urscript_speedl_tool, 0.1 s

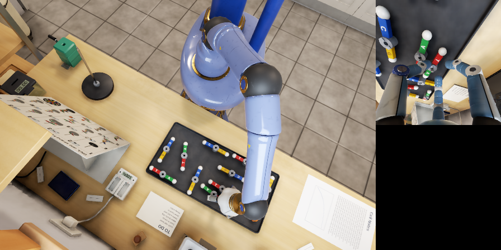R 172 909 75, -18 97 14, -62 0 -78, 34, tips 0 -25 147, 21 12 147, -21 13 146. Base. Camera 961, 5 92 38, 100 -6 0

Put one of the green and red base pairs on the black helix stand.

speedl(in_tool([0.015, 0.001, 0.081, 0.00, 0.00, 0.00]), a=5)
rq_move(194)
set_thumb([0.000, 0.000, 0.000])
set_index([0.000, 0.000, 0.000])
set_middle([0.000, 0.000, 0.000])
set_base([0.000, 0.000, 0.00])
